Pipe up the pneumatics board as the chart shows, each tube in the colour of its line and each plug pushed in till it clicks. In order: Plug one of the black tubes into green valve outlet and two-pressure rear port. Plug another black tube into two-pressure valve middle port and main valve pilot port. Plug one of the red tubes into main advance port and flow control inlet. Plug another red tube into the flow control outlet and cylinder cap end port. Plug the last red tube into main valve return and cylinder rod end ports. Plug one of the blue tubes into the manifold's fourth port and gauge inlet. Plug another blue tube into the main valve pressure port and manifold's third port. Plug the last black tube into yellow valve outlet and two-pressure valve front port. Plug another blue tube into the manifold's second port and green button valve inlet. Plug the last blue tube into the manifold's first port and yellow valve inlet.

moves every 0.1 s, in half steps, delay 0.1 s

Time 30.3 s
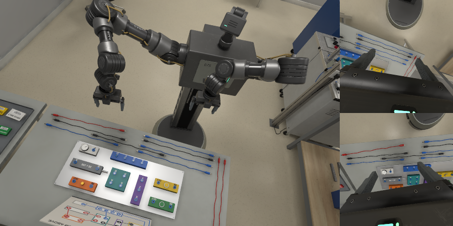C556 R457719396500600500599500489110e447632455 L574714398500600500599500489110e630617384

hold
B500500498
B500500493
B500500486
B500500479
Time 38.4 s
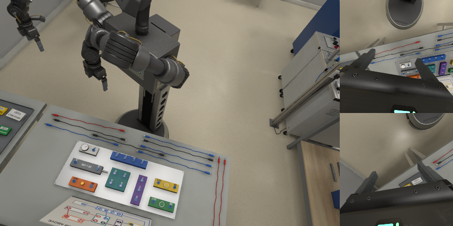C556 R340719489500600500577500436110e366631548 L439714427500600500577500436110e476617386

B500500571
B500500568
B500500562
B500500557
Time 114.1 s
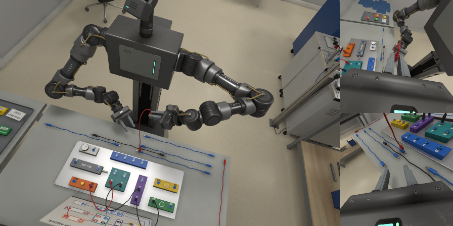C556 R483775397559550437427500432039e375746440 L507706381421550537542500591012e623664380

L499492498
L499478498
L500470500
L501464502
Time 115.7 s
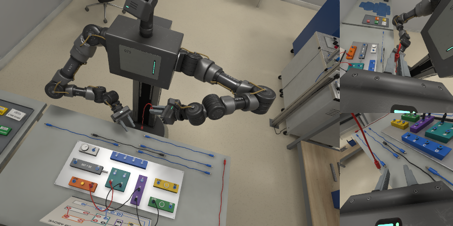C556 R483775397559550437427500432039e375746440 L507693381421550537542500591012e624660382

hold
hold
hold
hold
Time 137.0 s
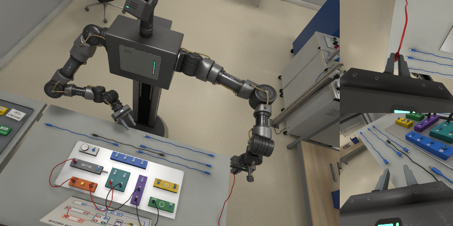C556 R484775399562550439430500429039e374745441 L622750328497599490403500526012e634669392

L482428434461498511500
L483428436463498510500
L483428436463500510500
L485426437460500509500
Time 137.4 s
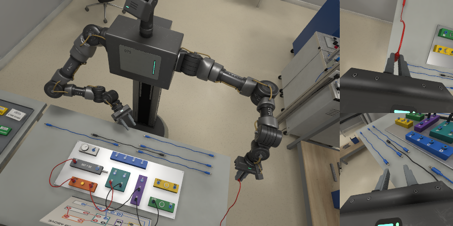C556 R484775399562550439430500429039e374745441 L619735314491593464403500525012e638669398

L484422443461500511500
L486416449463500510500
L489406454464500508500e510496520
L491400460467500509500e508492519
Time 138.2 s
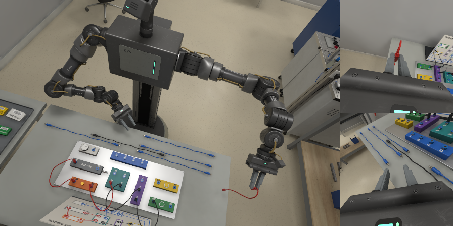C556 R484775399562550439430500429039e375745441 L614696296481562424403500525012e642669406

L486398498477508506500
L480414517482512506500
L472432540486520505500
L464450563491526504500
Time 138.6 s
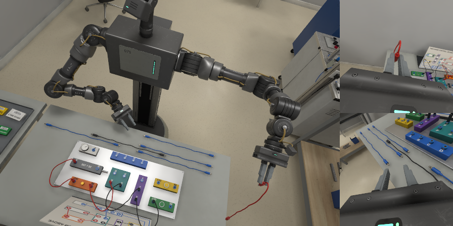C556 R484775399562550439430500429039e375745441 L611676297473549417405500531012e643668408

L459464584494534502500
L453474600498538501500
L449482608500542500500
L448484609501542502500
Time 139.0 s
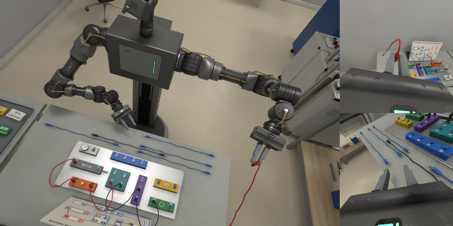C556 R484775399562550439430500429039e375745441 L601668318451546426417501555012e647674417

L448484609501542502500
L447484612503542500500
L444486607502542499500
L437488597502542499500
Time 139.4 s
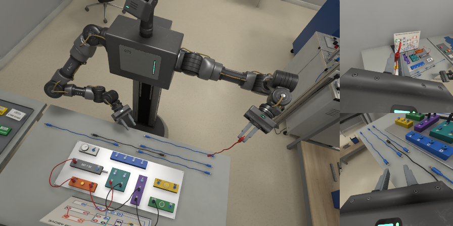C556 R484775399562550439430500429039e374745441 L592665338434545440433500574012e648678420

L426492585502542499500
L418496571503540500500
L409498558503540500500
L402498548501540502500
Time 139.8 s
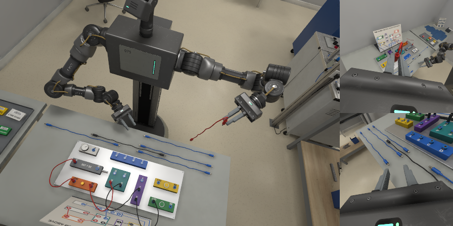C556 R484775399562550439430500429039e375745441 L574664355419546464459500591012e648677421

L399500541501538502500
L398500539501538502500
L398500539501538502500
L399502538501536502500
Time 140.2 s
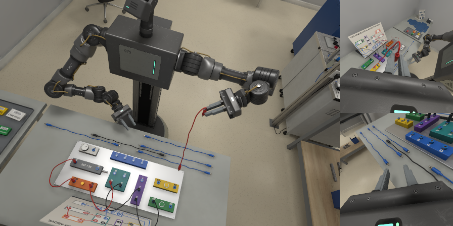C556 R484775399562550439430500429039e375745441 L554663364412546486485500599012e646672415

L398502539500538500500e480454458
L400502539500538500500e473446455
L399500541501536502500
L399502538501536502500
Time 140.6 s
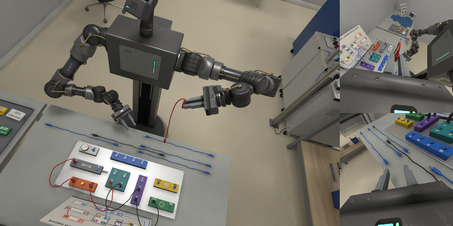C556 R484775399562550439430500429039e375745441 L536664371412547506508501600012e642664408

L401504537501536502500
L407510535501534502500
L422522532501530502500
L437534525501524502500
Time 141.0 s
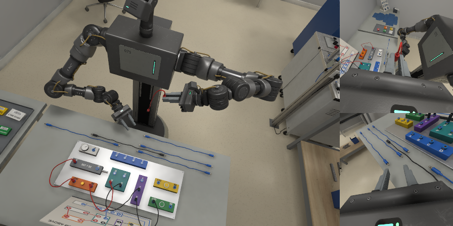C556 R484775399562550439430500429039e375745441 L514666379417546530534500594012e630653392

L454552518501516502500
L469568512500510500500e476506470
L485582506e489518481
L496588501500502500500e498526487
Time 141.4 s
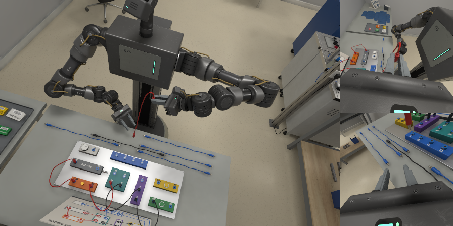C556 R484774399562550439430500429039e375745441 L507677382419546537542500591012e625653386

L500588500e500528490
L502586499
L500578500
L500568500
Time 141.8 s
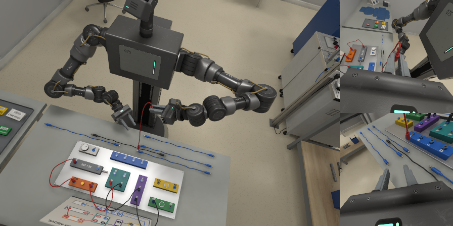C556 R484775399562550439430500429039e375745441 L507695381419546538543500591012e624659383

L500556500
L501544502
L501532502
L500520500
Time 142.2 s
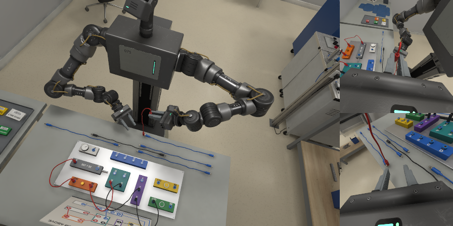C556 R484775399562550439430500429039e375745441 L507706382419546538542500591012e624664381

L500504500
L500492500
L500480500
L500472500
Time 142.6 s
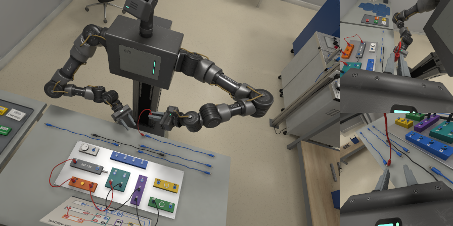C556 R484775399562550439430500429039e375745441 L507705381419546537542500591012e624665381

L501462502
L500460503
L498472501
hold
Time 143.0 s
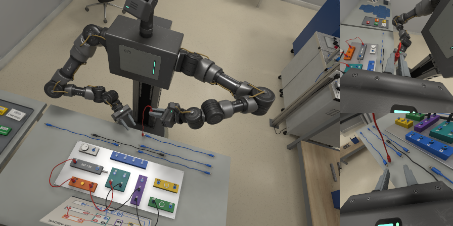C556 R484774399562550439430500429039e375745441 L507698382420546537542500591012e624662382

hold
hold
hold
L500498500
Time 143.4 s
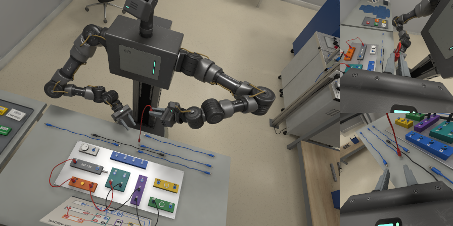C556 R484775399562550439430500429039e375745441 L507698382419546538542500591012e624662382

L500486500e500490503
L500476500e501486504
L500476500e501486504
L501484502
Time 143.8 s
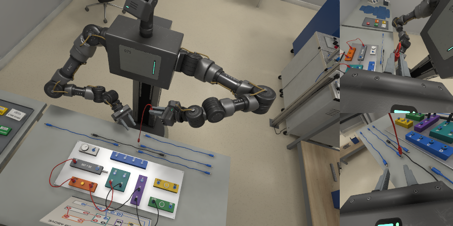C556 R484774399562550439430500429039e375745441 L507695381420546537542500591012e624661382

L501492502
hold
hold
hold
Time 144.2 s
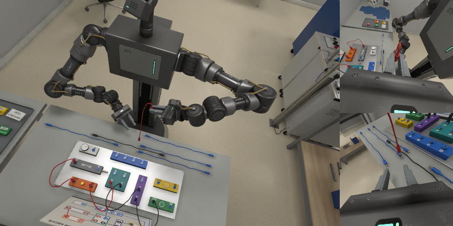C556 R484775399562550439430500429039e375745441 L507694382419546537542500591012e624660383

hold
hold
hold
hold
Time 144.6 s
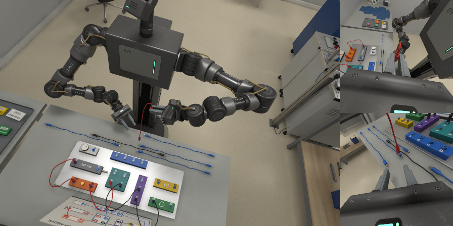C556 R484775399562550439430500429039e375745441 L507694382419546538542500591012e624660383

hold
hold
hold
R508498487
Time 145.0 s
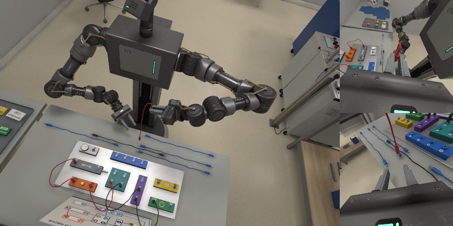C556 R484775399562550439430500429039e375745441 L507694382419546538542500591012e624660383

R517498473
R529498452 L499500498
R539500440
R541500441
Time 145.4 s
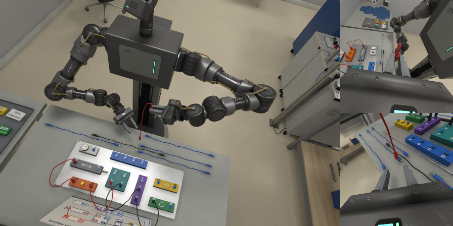C556 R489774392562550439430500429039e377743435 L507694382420546538542500591012e624660383

R538500453e535480443
R526498471e524486461
R517498483e515490477 L500498503
R509500491e507496490
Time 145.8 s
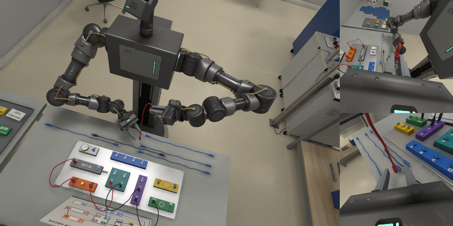C556 R496774384562550439430500429039e384740423 L507694381419546538542500591012e624660383

Re502498496
hold
R498500501499500498500
hold
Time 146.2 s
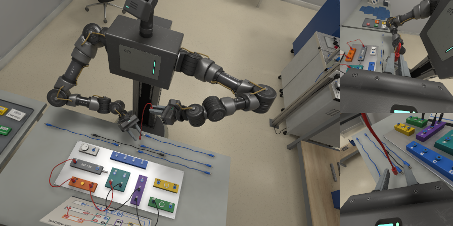C556 R496774383562550439430500429039e385739422 L507694382419546538542500591012e624660383

R498500501500500500500
R500498500500500500461
hold
hold
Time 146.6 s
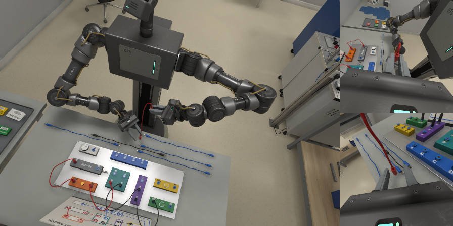C556 R496774383562550439430500429035e385739422 L507694382419546538542500591012e624660383

hold
hold
hold
hold
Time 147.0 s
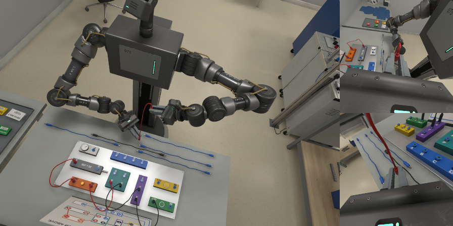C556 R496774383562550439430500429012e385739422 L507694382419546538542500591012e624660383

hold
R494496492500502500500 L495510493500498500500
R487492482500504500500 L490524483500494500500
R477486467500508500500 L481544467500490500500
R469480456500512500500 L473560453500486500500
R462474446501514502500 L468574442500482500500
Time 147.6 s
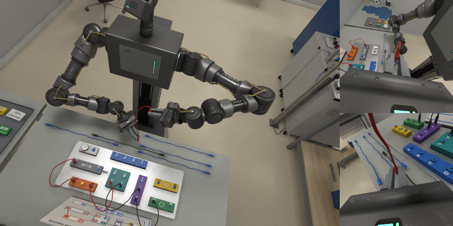C556 R493772378560550437427500431012e383736420 L504700377418546534538500592012e621663379

R460472440503514500500e480452472 L465582437500480500500e467528464
R459472439500516500500e481452474 L465584437500480500500
R456472438500516500500 L465584437499478498500
R454474442500516500500 L465584437499478498500
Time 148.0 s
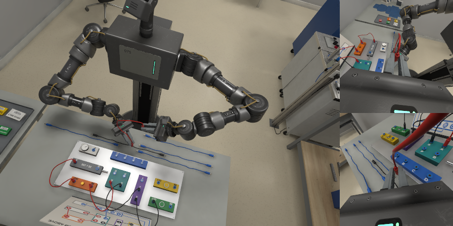C556 R485767366552550431420500440012e379726415 L497717364414546523526500597012e614669371

R452476443500518500500 L463582438500476500500
R446484445501522502500 L458580441500472500500
R438492448501524502500 L453578445499468498500
R432498453500526500500 L448574448499466498500e449546470
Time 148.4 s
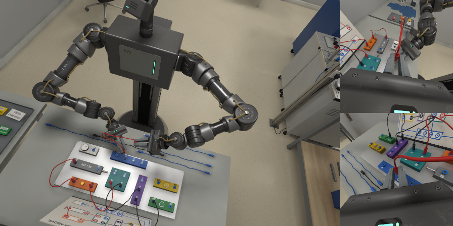C556 R476763356544550426414500449012e377722414 L490732353412546510511499599012e608677366

R426504459502528499500 L445570451500464500500
R425508460502530499500 L443570452500462500500
R426508459500530500500 L445570454499460498500
R428508461501530502500e490494507 L447570454499462498500
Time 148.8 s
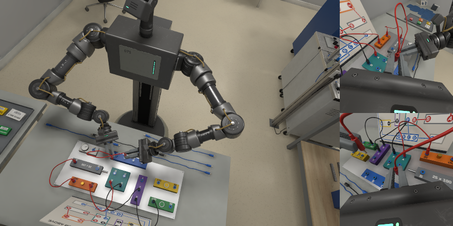C556 R461763346529551419406501467012e373721417 L479747343412547489487499599012e596688361

R430508464501528502500 L450568457500464500500
R442510470500524500500 L457564464500470500500
R458516479500516500500 L469558473500476500500
R476516487500510500500 L482548486
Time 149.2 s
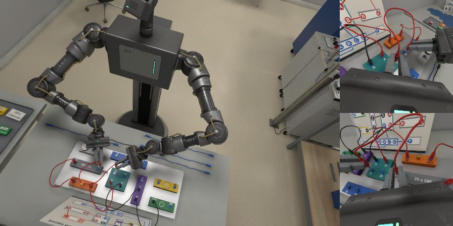C556 R447766339512552415401501486012e371720418 L469761334418548468463499593012e583701358

R489518495 L492538496498494501500e480528502
R498514501 L499526498
R501510502 L500516500
hold
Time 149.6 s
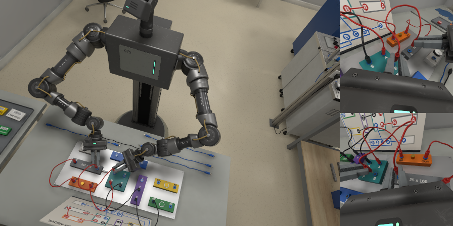C556 R443769337509552415400501491012e372722419 L466770332420547462457500590012e578708358

L500502500
R500500500
hold
hold
R500506503 L500504500
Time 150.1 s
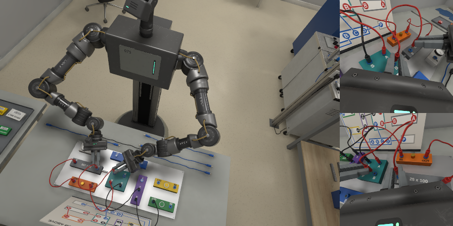C556 R443770337509552415400501491012e372722419 L466771332420547462457500590012e578708358

R500512503 L501510502
R501516502498500501500 L501514502
R500516500 L500514500
R500516500 L500514500
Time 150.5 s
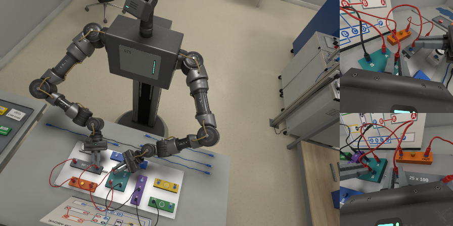C556 R443772338509551415400501490012e372723419 L466773332420547463457500590012e578709359

R500512500 L500512500
L500512500
L501510502500500500500
L501508502
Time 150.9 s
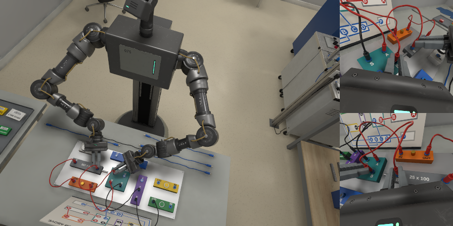C556 R443774338508551414400501491012e373724419 L466775332420547462457500590012e577711359

hold
hold
hold
R500508500 L501508502
R500514500 L501514502
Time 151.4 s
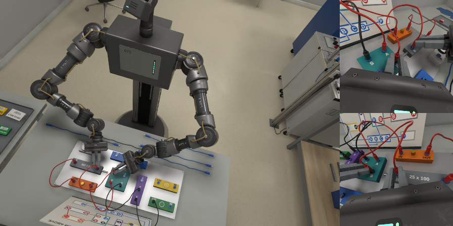C556 R443774338508551414400501491012e373724419 L466776332420546462457500590012e577712359

R500520500 L501520502
R500524500 L500524500
R500524500 L500524500
L500520500
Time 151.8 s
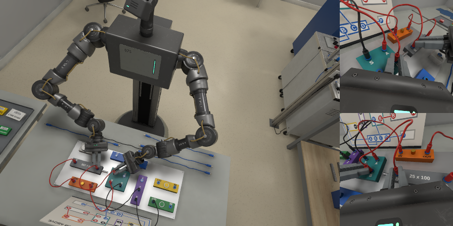C556 R443776338508550414400500491012e374724419 L467777332420545462457500590012e577713360

R499512498 L500512500
R499506498 L501506502
R500500500 L501500502
R500496500 L501496502
